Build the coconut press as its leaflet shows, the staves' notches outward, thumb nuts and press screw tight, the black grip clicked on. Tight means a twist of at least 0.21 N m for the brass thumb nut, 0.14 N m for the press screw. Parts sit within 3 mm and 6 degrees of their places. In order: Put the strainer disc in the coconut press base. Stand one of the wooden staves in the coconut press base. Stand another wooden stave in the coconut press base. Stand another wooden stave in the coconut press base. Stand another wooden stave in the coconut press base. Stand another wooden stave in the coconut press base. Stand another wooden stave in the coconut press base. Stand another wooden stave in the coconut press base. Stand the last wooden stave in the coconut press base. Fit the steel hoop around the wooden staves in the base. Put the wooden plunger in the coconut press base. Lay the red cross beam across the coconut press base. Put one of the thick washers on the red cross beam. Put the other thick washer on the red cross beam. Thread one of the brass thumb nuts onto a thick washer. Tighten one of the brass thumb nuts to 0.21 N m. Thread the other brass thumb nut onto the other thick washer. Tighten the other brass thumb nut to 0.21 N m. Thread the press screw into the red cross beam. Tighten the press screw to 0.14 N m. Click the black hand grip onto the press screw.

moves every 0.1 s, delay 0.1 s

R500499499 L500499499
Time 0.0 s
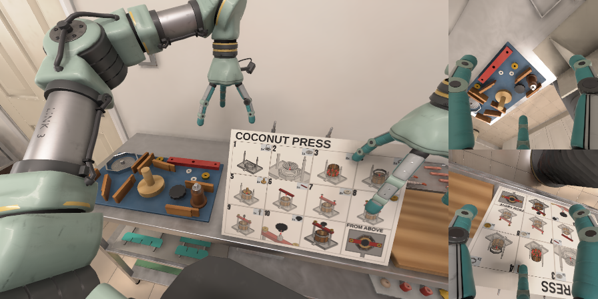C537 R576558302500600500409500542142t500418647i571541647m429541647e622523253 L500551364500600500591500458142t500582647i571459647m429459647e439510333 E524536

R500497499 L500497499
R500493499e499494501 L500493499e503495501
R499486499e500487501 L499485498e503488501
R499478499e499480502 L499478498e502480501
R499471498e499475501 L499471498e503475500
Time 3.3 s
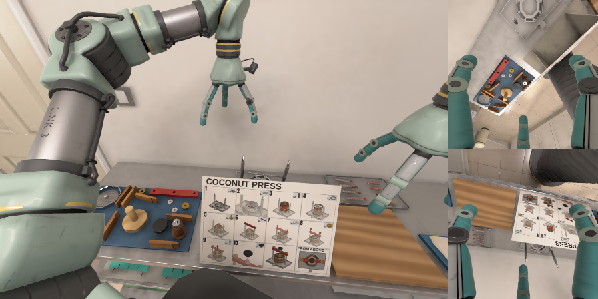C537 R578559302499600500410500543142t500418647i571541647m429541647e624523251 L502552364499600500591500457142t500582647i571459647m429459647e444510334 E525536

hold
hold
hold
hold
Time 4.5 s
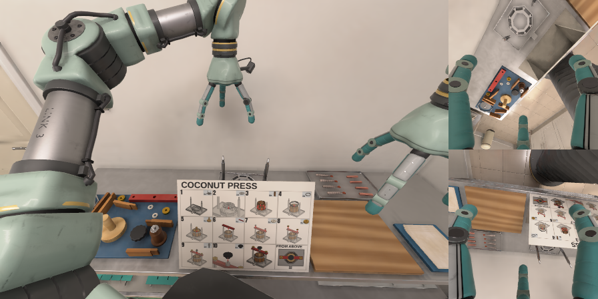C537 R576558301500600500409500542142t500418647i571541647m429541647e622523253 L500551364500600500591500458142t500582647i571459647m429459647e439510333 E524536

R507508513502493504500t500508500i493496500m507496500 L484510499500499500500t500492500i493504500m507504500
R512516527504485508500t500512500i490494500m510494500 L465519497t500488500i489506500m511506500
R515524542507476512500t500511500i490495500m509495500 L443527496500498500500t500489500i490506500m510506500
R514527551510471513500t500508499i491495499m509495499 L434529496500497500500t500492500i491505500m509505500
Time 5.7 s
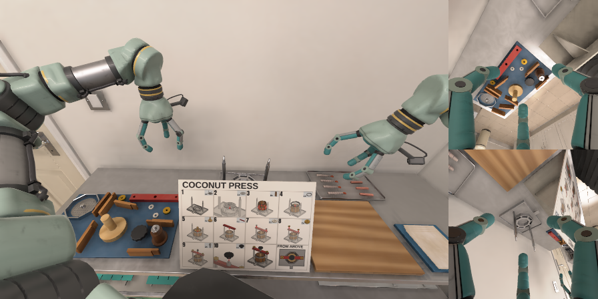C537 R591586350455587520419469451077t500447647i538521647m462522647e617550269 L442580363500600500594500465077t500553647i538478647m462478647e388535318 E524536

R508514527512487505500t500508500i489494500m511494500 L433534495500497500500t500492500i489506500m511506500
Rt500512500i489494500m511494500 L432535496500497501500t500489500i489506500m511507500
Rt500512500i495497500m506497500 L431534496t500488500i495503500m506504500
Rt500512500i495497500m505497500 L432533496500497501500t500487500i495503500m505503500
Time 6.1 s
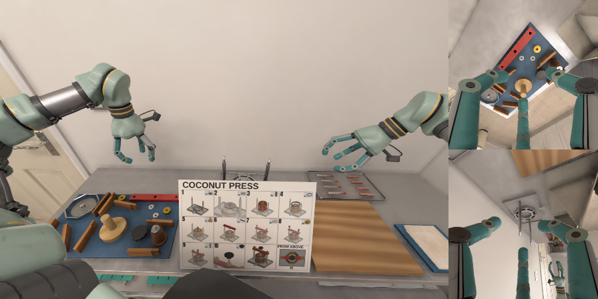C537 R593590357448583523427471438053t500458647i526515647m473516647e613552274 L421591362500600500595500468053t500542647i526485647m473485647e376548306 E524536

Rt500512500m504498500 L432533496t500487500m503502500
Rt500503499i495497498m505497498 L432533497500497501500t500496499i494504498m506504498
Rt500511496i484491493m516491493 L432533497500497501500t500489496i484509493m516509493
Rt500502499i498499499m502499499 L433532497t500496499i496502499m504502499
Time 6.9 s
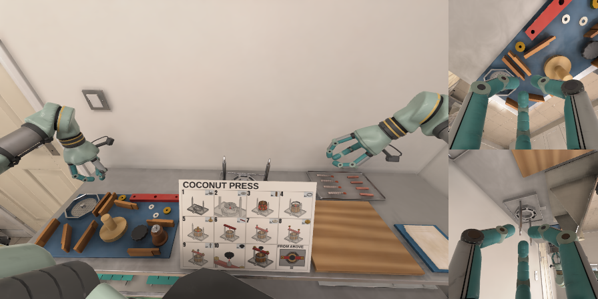C537 R593589358449583523426471439026t500476645i517510644m483510644e613552275 L374615361501600499596499474024t500523645i516491644m484491644e367564290 E524536

Rm495503502 L434532495501497501500e500495504
L437533497
L452533498500498501500
L471529499
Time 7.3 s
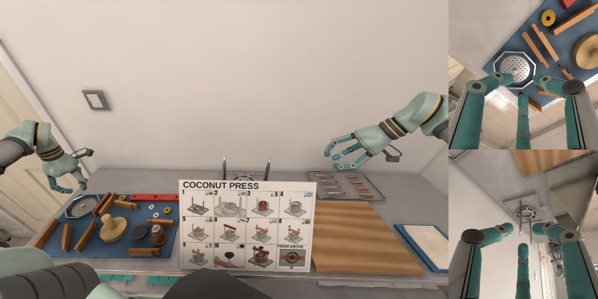C537 R593589358449583523426471439035t500474647i522512647m478513647e613552275 L351628360501600500597499476036t500526647i522487647m478487647e368562293 E524536

L489519500501499501500
L497508499
hold
hold
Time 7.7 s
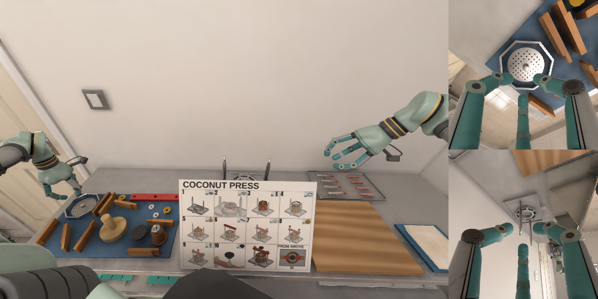C537 R593589358449583523426471439035t500474647i522513647m478513647e613552274 L346635360500600500597500477036t500526647i523487647m477487647e369561295 E524536

hold
hold
hold
L502497498
R500498496 L503496497
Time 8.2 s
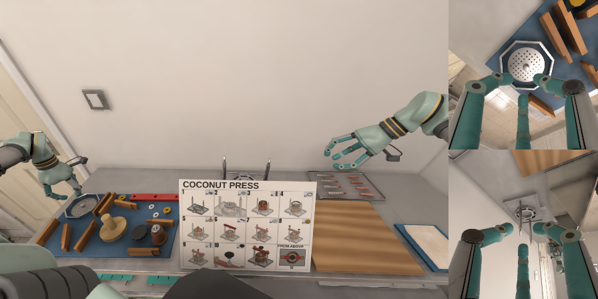C537 R593589358449583523426471439035t500474647i522513647m478513647e613552275 L346635361500600500597500478036t500526647i523487647m477487647e369561295 E524536

L503496496
hold
hold
hold
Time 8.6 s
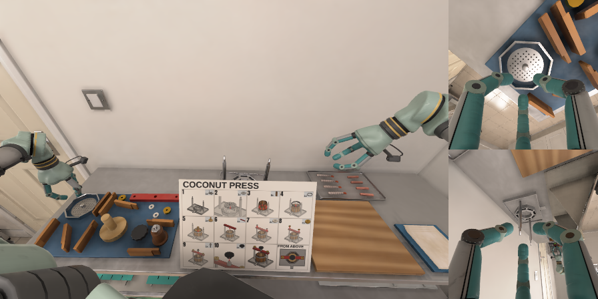C537 R593589357449583523426471439035t500474647i522513647m478513647e613552274 L346634360500600500597500478036t500526647i523487647m477487647e369561294 E524536

hold
L502507497
L503517496e503495509
L503528496
L503531496
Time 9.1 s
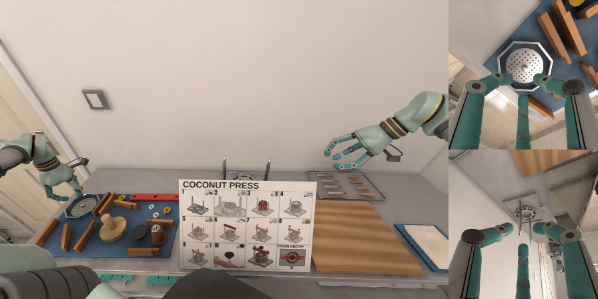C537 R593589357449583523426471439035t500474647i522513647m478513647e613552274 L347638360500600500597500477036t500526647i523487647m477487647e369561295 E524536

L502529497
L501525497e508501516
L501519498e509503514
L501516498e508504513
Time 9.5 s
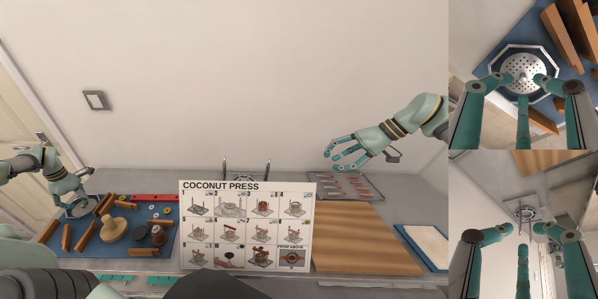C537 R593590357449583523426471439035t500474647i522513647m478513647e613553274 L347649359500600500597500478036t500526647i523487647m477487647e372561300 E524536

L501509497500500500500e506503510
Le505502506
hold
L501497498
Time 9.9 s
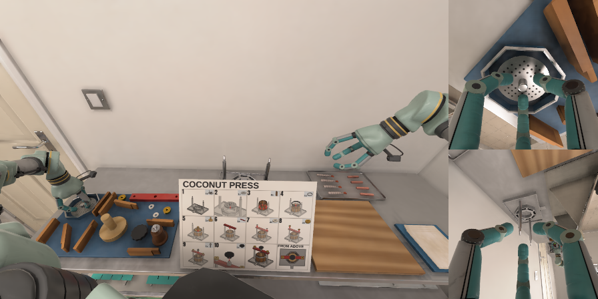C537 R593589357449583523426471439035t500474647i522513647m478513647e613552274 L347652359500600500597500477036t500526647i523487647m477487647e373561301 E524536

hold
Lt500496500i496503500m504502500
Lt500495500i495503500m505503500
Lt500495500i495503500
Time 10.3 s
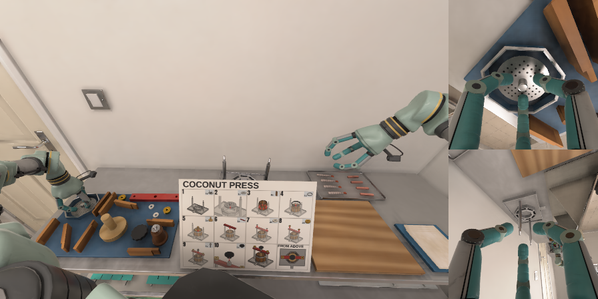C537 R593589357449583523426471439035t500474647i522513647m478513647e613552274 L347652359500600500597500478030t500523647i520489647m480488647e373561301 E524536

Lt500495500i495503500m505503500
Lt500495500i495503500m505503500
Lt500495500i495503500m505503500
Lt500495500i495503500m505503500
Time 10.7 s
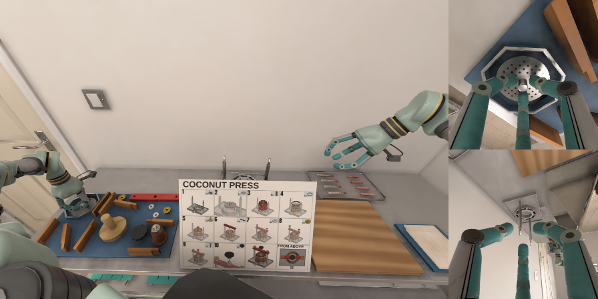C537 R593589357449583523426471439035t500474647i522513647m478513647e613552274 L347652359500600500597500478018t500517647i515491647m485491647e373561301 E524536

Lt500495500i495503500m505503500
Lt500495500i499501500m505503500
Lt500497498i494503497m505503497
Lt500492495i487507492m512507492
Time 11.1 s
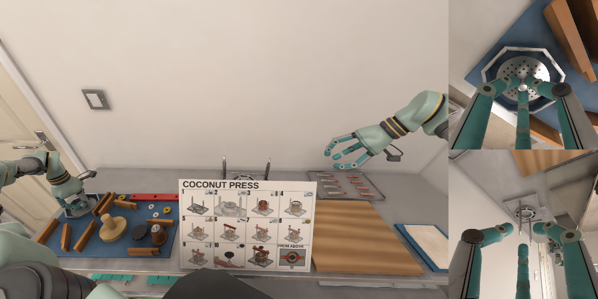C537 R593589357449583523426471439035t500474647i522513647m478513647e613552274 L347652359500600500597500478012t500513647i513493648m488493648e373561301 E524536

Lt500490494i485509491m514508491
Li486508492m513507492
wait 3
L501495498
L501483498
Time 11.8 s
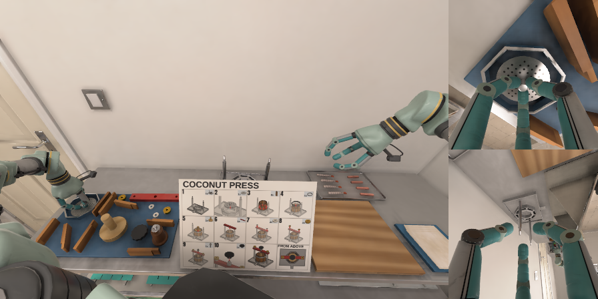C537 R593589357449583523426471439035t500474647i522513647m478513647e613552274 L347652359500600500597500478010t500513646i512494647m489493647e373561301 E524536

L503468498
L511452498
L521442499500501500500t500489494i485508491m514508491
L536443502t500488494i483509490m516509490e491496482
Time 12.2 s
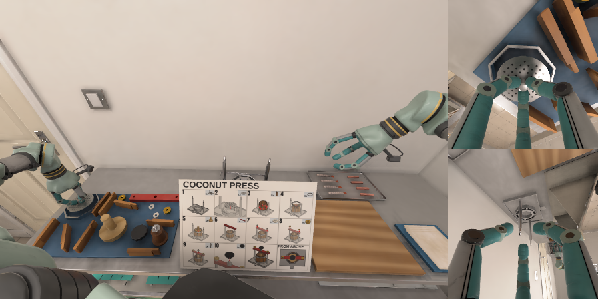C537 R593589357449583523426471439035t500474647i522513647m478513647e614552274 L350639359500600500597500477010t500513646i512493647m489493647e369561293 E524536

L550450505t500487493i482510489m517510489
L562463509
L569472512
L573478512500501500500
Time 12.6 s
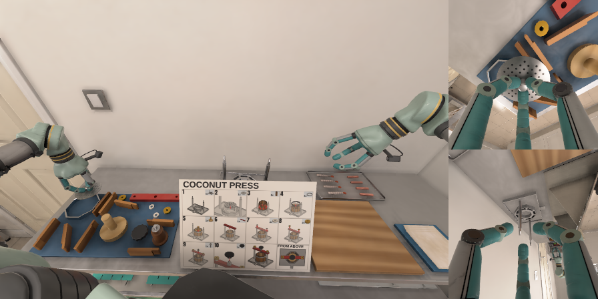C537 R593589357448583523426471439035t500474647i522513647m478513647e613552274 L372624363500600500597500477010t500513646i511493647m489493646e368559291 E524536

L574480510
L573481510
L573481510500501499500
L573481511
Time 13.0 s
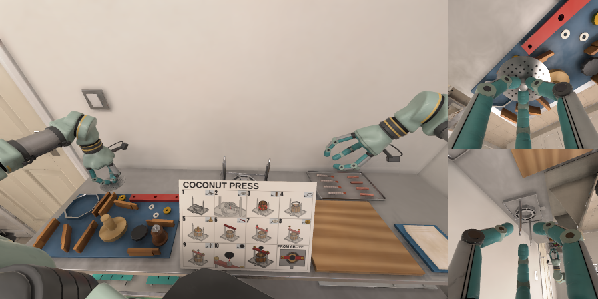C537 R593589357449583523426471439035t500474647i522513647m478513647e613552274 L395619366499600500597501476010t500513646i511493647m489493646e371557299 E524536

L573481511
L572481510500501500500
L571481509
L571482508
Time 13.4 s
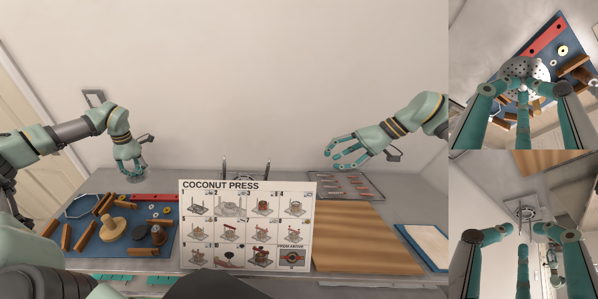C537 R593589357449583523426471439035t500474647i522513647m478513647e613552274 L423612370499600500597501475010t500513646i511493647m489494646e379554311 E524536

L571482508500501499500
L572483507e542485540
L571482508e545485539
L572481508500501500500
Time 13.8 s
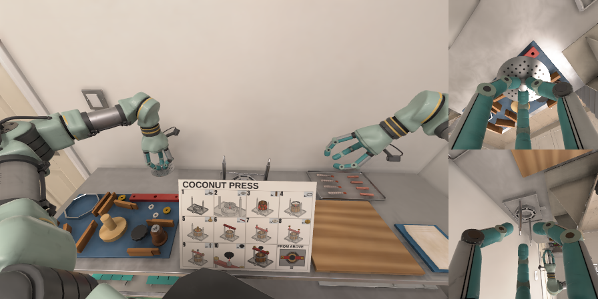C537 R593588357449583523426471439035t500474647i522513647m478513647e613552274 L444607373500600500596500474010t500513646i511493647m489494646e393548324 E524536

L572480508
L574481508
L574481509i483511488
L574481509501501500500
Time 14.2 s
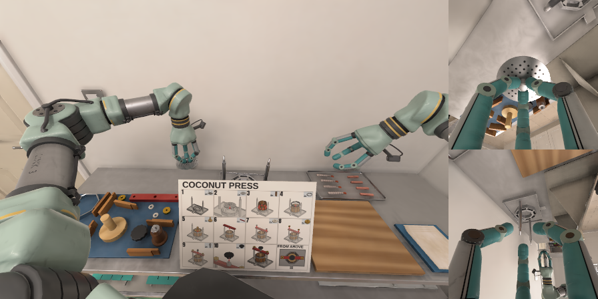C537 R593589357449583523426471439035t500474647i522513647m478513647e613552274 L470602376500600500596500473010t500513646i511493647m489494646e411544336 E524536

L573481509
L573483510
L573486510500501499500
L572498510
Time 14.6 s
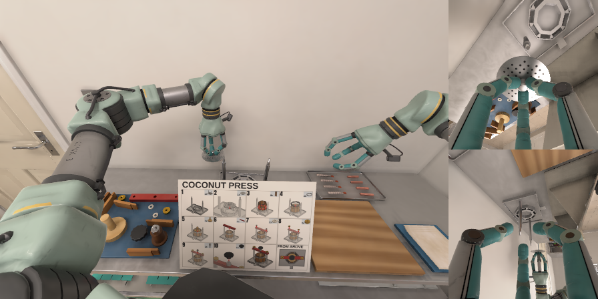C537 R592589357449583523426471439035t500474647i522513647m478513647e613552274 L495596380499600500596501472009t500513646i511493646m489494646e435540343 E524536

L569511510
L560530507501501500500
L550546505
L534560502501501500500
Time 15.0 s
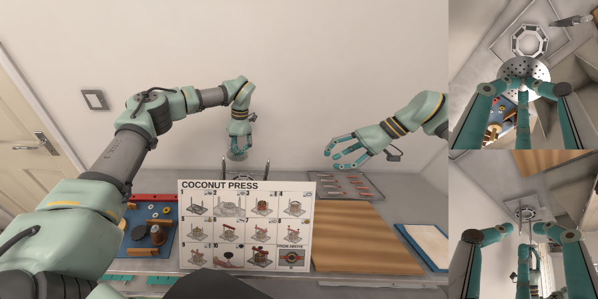C537 R592589357448583523426471439035t500474647i522513647m478513647e612552274 L517605383499600499596501471009t500513646i511493646m489494646e457545345 E524536

L520566501501501499500
L508560500
R498498498 L501549500
L499530500
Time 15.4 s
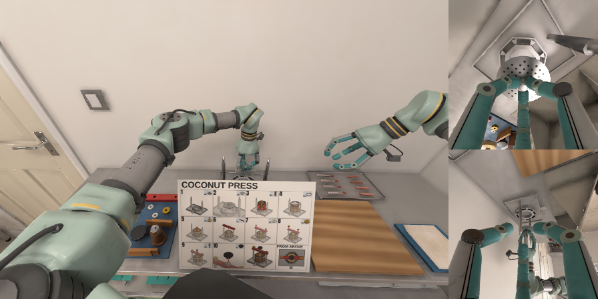C537 R592589357448583523426471439035t500474647i522513647m478513647e613552273 L523626384500600500595500470009t500513646i511493646m489494646e464558345 E524536

hold
hold
hold
hold
hold
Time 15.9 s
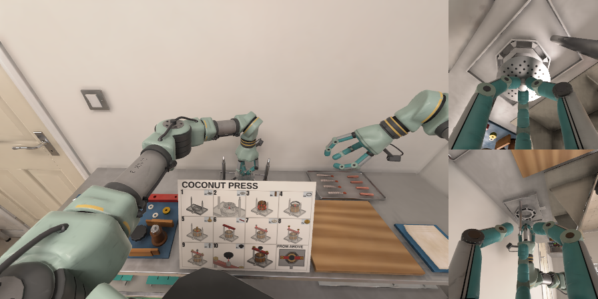C537 R592589357448583523426471439035t500474647i522513647m478513647e613552274 L523630384500600500595500470009t500513646i511493646m489494646e464561345 E524536

hold
L497498499
hold
L497498498
hold
Li483512489
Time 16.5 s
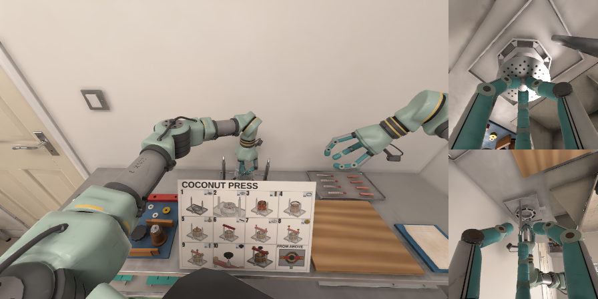C537 R592589357448583523426471439035t500474647i522513647m478513647e613552274 L522630384500600500595500470009t500513646i511493646m489494646e463561345 E524536

hold
hold
L499505499
L499513499500500499500
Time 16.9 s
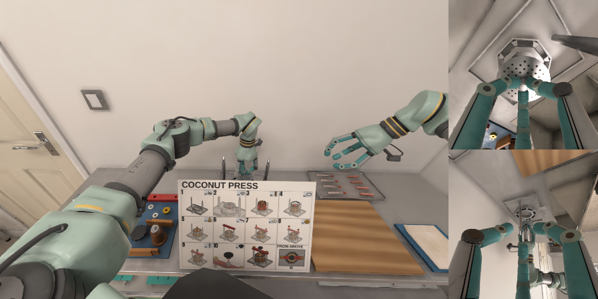C537 R592589357448583523426471439035t500474647i522513647m478513647e613552274 L522630384500600500595500470010t500513646i512494647m489494646e463561345 E524536

L499522498
L499526498
L499527498
L499526498
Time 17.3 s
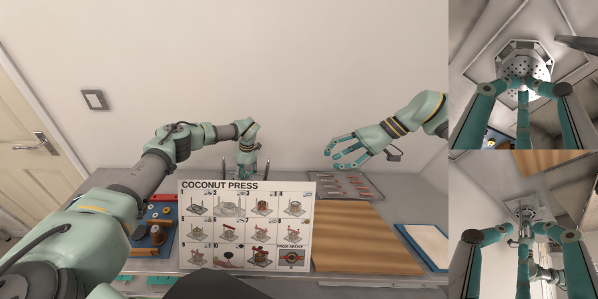C537 R592589357448583523426471439035t500474647i522513647m478513647e613552274 L522638384501600500595499470010t500513646i512494647m489494646e464567344 E524536

L499521498
L499514498
L499506499
L499501498
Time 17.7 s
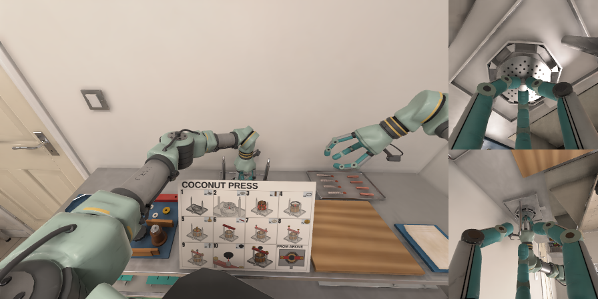C537 R592589357448583523426471439035t500474647i522513647m478513647e613552274 L522645384501600500595499470010t500513646i512494647m489494646e465570343 E524536

hold
hold
hold
Lt500490495i487509492m513507492
L499497498t500496499i495503498m505502498
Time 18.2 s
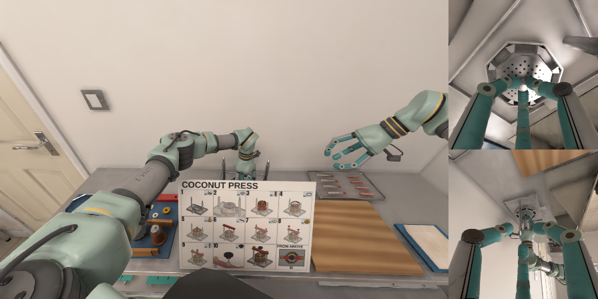C537 R592589357448583523426471439035t500474647i522513647m478513647e613552274 L522646384501600500595499470010t500513646i512494647m489494646e465571344 E524536

L498496499t500501500i501500500m499500500
L498494499t500502500i502499500m498499500
L498482499t500503499i502499499m497499499
L498467497t500504499i503498499m497498499
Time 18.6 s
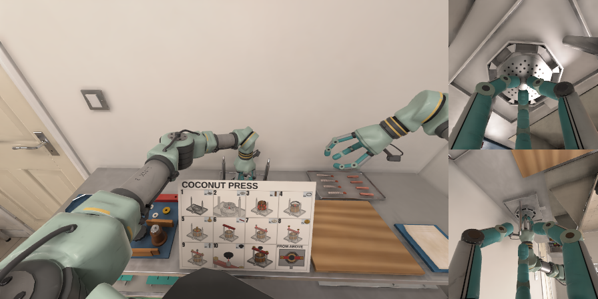C537 R592589357448583523426471439035t500474647i522513647m478513647e613552274 L522644384501600500595499470015t500516646i514493647m487493646e464570344 E524536

L498448494t500507500i506496500m493496500e494474504
L497435489500499500500
L495430482500498500500
L492431475
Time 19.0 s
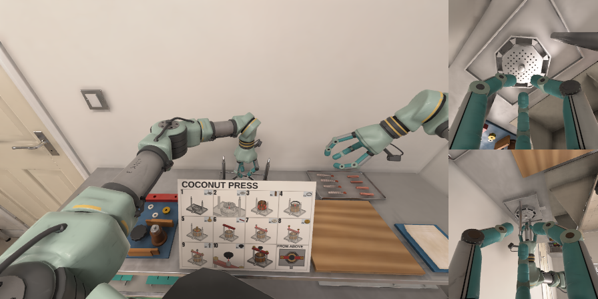C537 R592588357448583523427471439035t500474647i522513647m478513647e612552274 L521624381501600501596499471028t500522646i519489647m481489646e459558345 E524536

L490436468500498501500
L488439463
L488441458499498501500
L488442455499498500500
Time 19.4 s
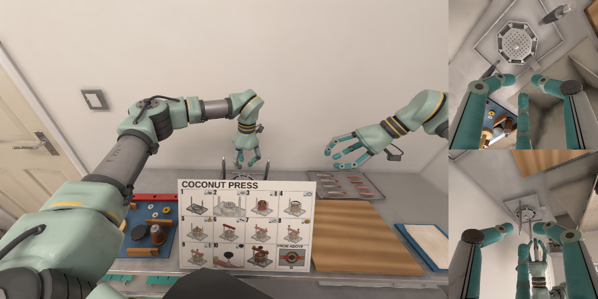C537 R593588357448583523427471439035t500474647i522513647m478513647e613552274 L518602370501600501596500473029t500523646i520489647m480489646e450544345 E524536

L488441453499498500500
L488442453499498500500
L490448458499498501500e492473493
L492457465499498501500
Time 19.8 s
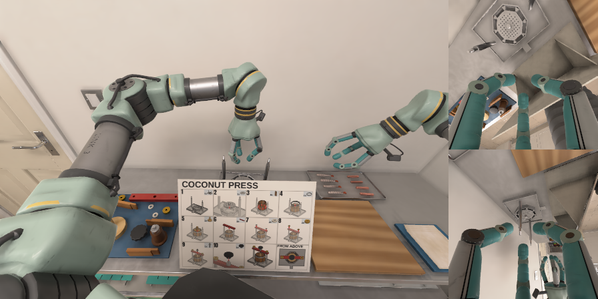C537 R593588357448583523427471439035t500474647i522513647m478513647e613552274 L514583355501600501597499475029t500523646i520489647m480489646e444532343 E524536

L496473478
hold
hold
hold
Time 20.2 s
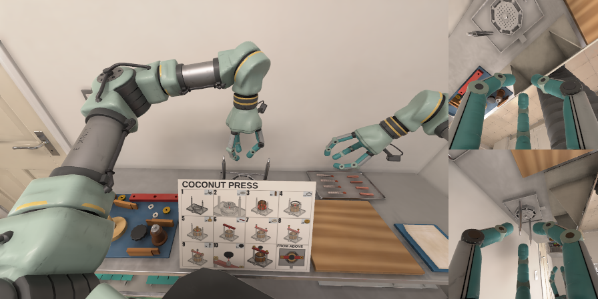C537 R593589357448583523426471439035t500474647i522513647m478513647e612552274 L513576349500600500597500476029t500523646i520489647m480489646e443529342 E524536

L499499499
B500500501
B498504509
B495513523
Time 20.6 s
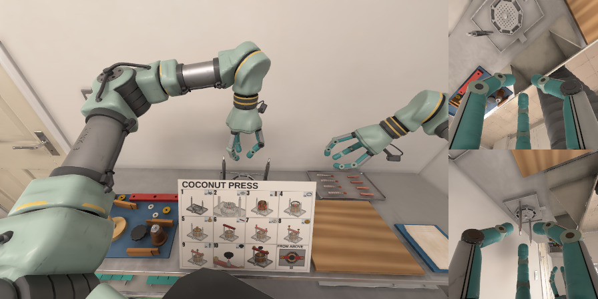C537 R592589357448582523427471439035t500474647i523513647m478513647e612552274 L512576349500600500597500476029t500523646i520489647m480489646e442529342 E524536

B491522540
B488530555
B485536566
B484539572
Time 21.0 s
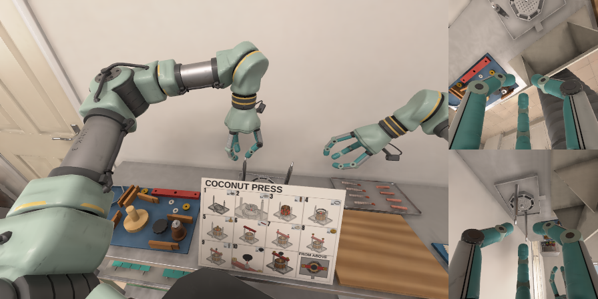C537 R591589357448582523427471438035t500474647i523512647m478513647e611552274 L511577349500600500597500476029t500523646i520489647m480489646e440529341 E524536

B483539572
B484536567
B487531557
R504499495501500500500 B490524545
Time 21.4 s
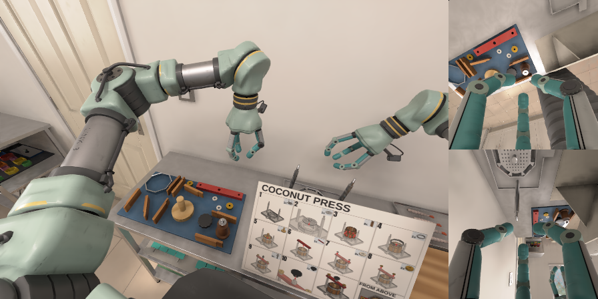C537 R593588357449583523426472439036t500474647i523512647m478513647e615552273 L513576349501600500597499476029t500523646i520489647m480489646e445529341 E525536

B494515528
R504501498 B498507514
B502507513
B505515526
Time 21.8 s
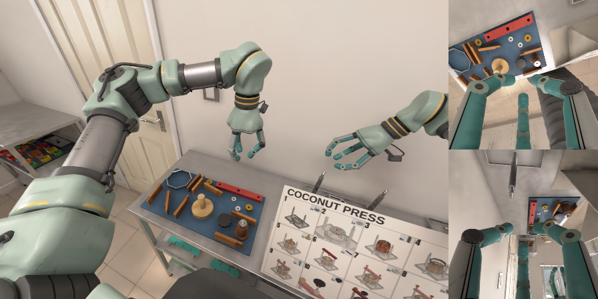C537 R594589357449583524426472438036t500474647i523512647m478513647e613552274 L513576349500600500597500476029t500523646i520489647m480489646e445529342 E525536

B507525543
B509533558
B510540568
B511543573
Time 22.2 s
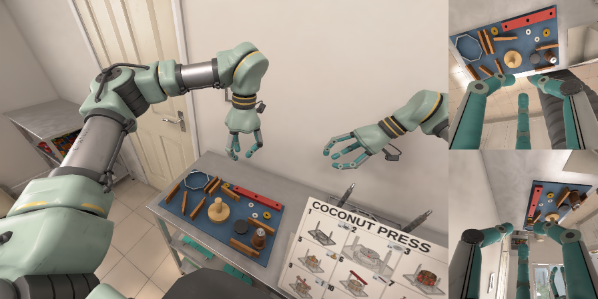C537 R591589358449583523427472438036t500474647i523512647m478513647e614552269 L511577350500600500597500477029t500523646i520489647m480489646e446529341 E524536

B510542571
B509538566
B508531556
B506523542
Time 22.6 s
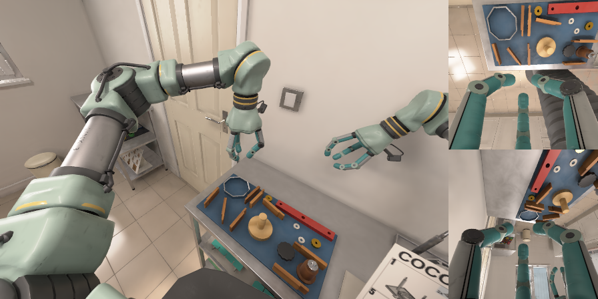C537 R593589356449583523426472438036t500474647i523512647m478513647e615552272 L513577348501600500597499476029t500523646i520489647m480489646e444529340 E525536

B504513524
hold
hold
hold
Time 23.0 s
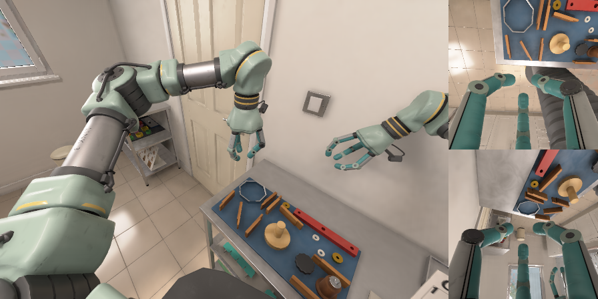C537 R593589356449583523426472438036t500474647i523512647m478513647e614552273 L513576349500600500597500476029t500523646i520489647m480489646e445529341 E525536

hold
hold
hold
hold
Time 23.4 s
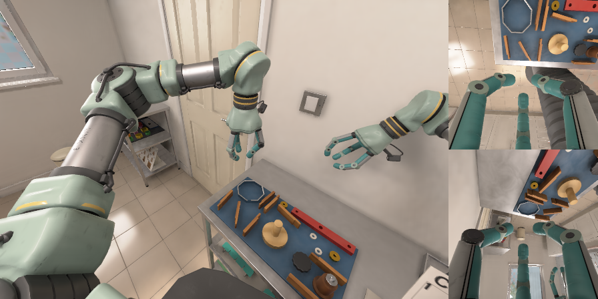C537 R593589357449583523426472438036t500474647i523512647m478513647e613552274 L512577349500600500597500476029t500523646i520489647m480489646e443529341 E524536

hold
hold
hold
E494501
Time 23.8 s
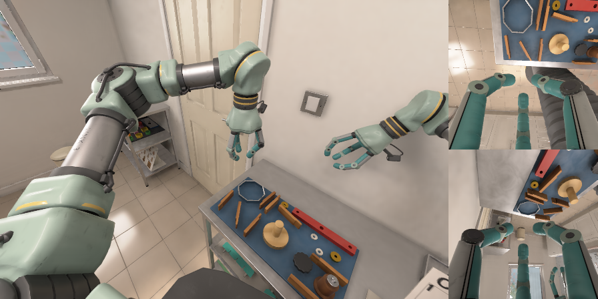C537 R593589357449583523426472438036t500474647i523512647m478513647e613552274 L512576349500600500597500476029t500523646i520489647m480489646e443529342 E524536

E473503
E440506
E405510
E379512
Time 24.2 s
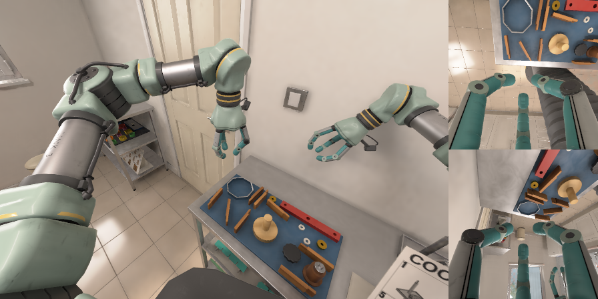C538 R558588376445583510444472422036t500474647i523512647m478513647e598552301 L482576349500600500600500501029t500523646i520489647m480489646e417528325 E510538

E367514
E372513
E393511
E428508
